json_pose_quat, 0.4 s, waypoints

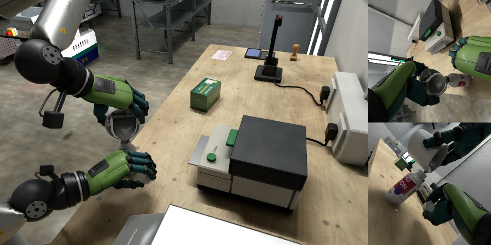R 574 134 53, 51 47 -72, 30 69 66, 22, tips 16 28 124, 22 65 125, 4 65 125, -12 60 121, -27 62 109. L 494 198 151, -21 37 -91, -87 -50 0, 70, tips 15 -8 125, 21 -92 126, 4 -92 126, -12 -91 121, -27 -93 108. Camera 804 -209 502, -28 75 -59, 94 34 -1
{"right": {"position": [0.574, 0.134, 0.053], "rotation": [0.203, 0.237, 0.897, 0.314], "gripper": 0.022, "thumb": [0.016, 0.028, 0.124], "index": [0.022, 0.065, 0.125], "middle": [0.004, 0.065, 0.125], "ring": [-0.012, 0.060, 0.121], "little": [-0.027, 0.062, 0.109]}, "left": {"position": [0.494, 0.198, 0.151], "rotation": [0.109, -0.845, 0.489, 0.187], "gripper": 0.070, "thumb": [0.015, -0.008, 0.125], "index": [0.021, -0.092, 0.126], "middle": [0.004, -0.092, 0.126], "ring": [-0.012, -0.091, 0.121], "little": [-0.027, -0.093, 0.108]}}

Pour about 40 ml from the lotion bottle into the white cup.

{"right": {"gripper": 0.007, "thumb": [0.019, 0.056, 0.113], "index": [0.020, 0.044, 0.117], "middle": [0.005, 0.057, 0.122], "ring": [-0.013, 0.060, 0.121]}, "left": {"position": [0.493, 0.199, 0.152], "rotation": [0.097, -0.849, 0.492, 0.166], "gripper": 0.055, "thumb": [0.017, -0.048, 0.117], "index": [0.020, -0.063, 0.124], "middle": [0.004, -0.083, 0.126], "ring": [-0.012, -0.087, 0.122]}}
